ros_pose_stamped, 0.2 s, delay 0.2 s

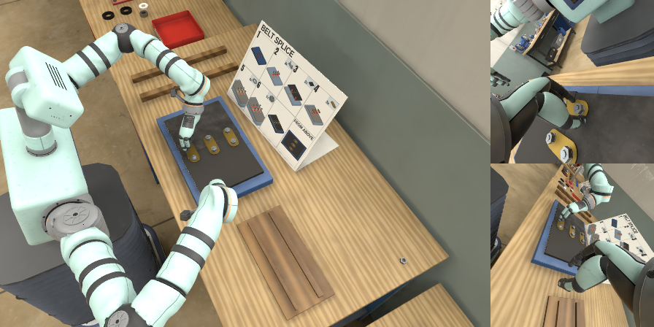R 432 -266 999, 0 0 -100, 41 91 0, 17, tips 13 19 105, 13 60 105, 5 36 62. L 450 15 909, 0 0 -100, 63 78 0, 19, tips 13 -18 104, 13 -62 105, 5 -36 60. Base. Camera 290 -717 1887, 25 50 -83, 90 -44 0
right_pose: {position: {x: 0.4319, y: -0.2663, z: 0.9992}, orientation: {x: 0.212, y: 0.977, z: 0.002, w: 0.001}}
right_gripper: {position: 0.0167}
right_thumb: {thumb_x: 0.0126, thumb_y: 0.0189, thumb_z: 0.1049}
right_index: {index_x: 0.0132, index_y: 0.0598, index_z: 0.1055}
right_middle: {middle_x: 0.0053, middle_y: 0.0364, middle_z: 0.0624}
left_pose: {position: {x: 0.4499, y: 0.0151, z: 0.9089}, orientation: {x: 0.332, y: 0.943, z: -0.001, w: 0.002}}
left_gripper: {position: 0.0188}
left_thumb: {thumb_x: 0.0129, thumb_y: -0.0179, thumb_z: 0.1044}
left_index: {index_x: 0.0126, index_y: -0.0622, index_z: 0.1051}
left_middle: {middle_x: 0.0054, middle_y: -0.0363, middle_z: 0.0601}
base: {forward: 0.0000, left: 0.0000, turn_left: 0.000}

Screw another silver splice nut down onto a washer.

right_pose: {position: {x: 0.4319, y: -0.2661, z: 0.9993}, orientation: {x: 0.212, y: 0.977, z: 0.001, w: 0.001}}
right_gripper: {position: 0.0169}
right_thumb: {thumb_x: 0.0126, thumb_y: 0.0190, thumb_z: 0.1049}
right_index: {index_x: 0.0132, index_y: 0.0597, index_z: 0.1055}
right_middle: {middle_x: 0.0054, middle_y: 0.0366, middle_z: 0.0620}
left_pose: {position: {x: 0.4503, y: 0.0161, z: 0.9087}, orientation: {x: 0.054, y: 0.999, z: 0.002, w: 0.003}}
left_gripper: {position: 0.0191}
left_thumb: {thumb_x: 0.0125, thumb_y: -0.0174, thumb_z: 0.1044}
left_index: {index_x: 0.0125, index_y: -0.0618, index_z: 0.1050}
left_middle: {middle_x: 0.0054, middle_y: -0.0367, middle_z: 0.0616}
